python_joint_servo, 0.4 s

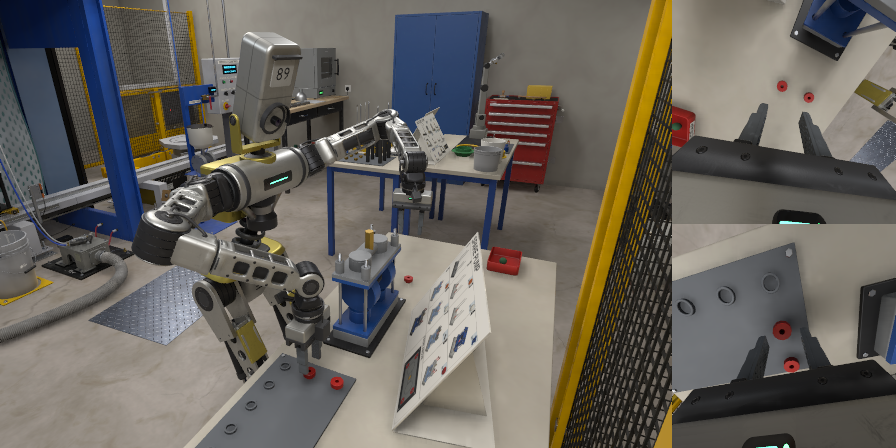R joints 102 55 -125 109 -91 65 -134, 408 -267 51, 0 0 -100, -10 100 0, 45. L joints 123 51 -124 110 -73 77 -22, 415 239 186, 0 0 -100, -96 -29 0, 45. Torso joints 382. Base. Camera 877 -859 696, -51 77 -39, 83 55 -1
right.servo_j([1.787, 0.966, -2.178, 1.896, -1.587, 1.128, -2.343])
right.gripper.move(0.045)
left.servo_j([2.153, 0.898, -2.172, 1.923, -1.275, 1.339, -0.392])
left.gripper.move(0.045)
torso.move(0.382)
base.move(0.000, 0.000, 0.000)

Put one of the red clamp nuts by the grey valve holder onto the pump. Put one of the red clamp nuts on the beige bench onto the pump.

right.servo_j([1.784, 0.965, -2.179, 1.895, -1.588, 1.126, -2.343])
left.servo_j([1.840, 0.890, -2.173, 1.889, -1.523, 1.154, 0.563])
torso.move(0.383)
